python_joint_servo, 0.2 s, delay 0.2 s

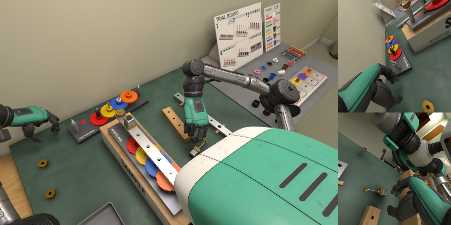R joints 122 52 -81 105 141 -105 -101, 419 -142 90, 4 17 -98, -96 29 2, 30, tips 15 24 124, 24 69 125, 7 69 125, -10 40 66, -22 39 60. L joints 114 30 -65 35 104 -94 -66, 708 249 69, 0 0 -100, -25 97 0, 33, tips 15 -22 125, 24 -70 125, 7 -71 126, -10 -40 66, -21 -39 59. Torso joints 83. Base. Camera 201 189 621, 48 -46 -75, -62 -78 8
right.servo_j([2.123, 0.910, -1.417, 1.836, 2.466, -1.825, -1.757])
right.gripper.move(0.030)
right.move_thumb(0.015, 0.024, 0.124)
right.move_index(0.024, 0.069, 0.125)
right.move_middle(0.007, 0.069, 0.125)
right.move_ring(-0.010, 0.040, 0.066)
right.move_little(-0.022, 0.039, 0.060)
left.servo_j([1.991, 0.517, -1.136, 0.614, 1.820, -1.632, -1.154])
left.gripper.move(0.033)
left.move_thumb(0.015, -0.022, 0.125)
left.move_index(0.024, -0.070, 0.125)
left.move_middle(0.007, -0.071, 0.126)
left.move_ring(-0.010, -0.040, 0.066)
left.move_little(-0.021, -0.039, 0.059)
torso.move(0.083)
base.move(0.000, 0.000, 0.000)

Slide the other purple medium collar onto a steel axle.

right.servo_j([2.130, 0.868, -1.419, 1.885, 2.490, -1.869, -1.884])
right.gripper.move(0.031)
right.move_index(0.024, 0.069, 0.126)
right.move_little(-0.021, 0.039, 0.060)
left.servo_j([1.997, 0.519, -1.135, 0.616, 1.820, -1.635, -1.151])
torso.move(0.082)
